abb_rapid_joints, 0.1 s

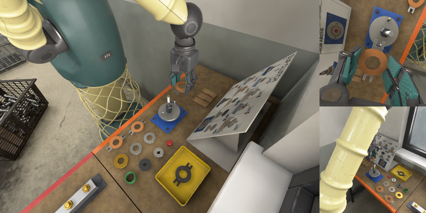R joints 145 2 40 110 -32 -48 -36, 618 86 179, 1 0 -100, -100 -3 -1, 55. Torso joints 609. Base. Camera 874 -261 588, -47 40 -79, 71 70 -7
MoveAbsJ [145.1,2.2,40.0,109.6,-31.9,-47.7,-35.7], vmax, fine, tool0;
g_MoveTo 55.3;
Set_torso [608.8];
Set_base [0.0,0.0,0.0];

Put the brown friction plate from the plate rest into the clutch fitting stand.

MoveAbsJ [146.7,4.8,38.7,112.6,-32.9,-47.5,-36.4], vmax, fine, tool0;
g_MoveTo 49.4;
Set_base [-0.1,0.0,0.0];
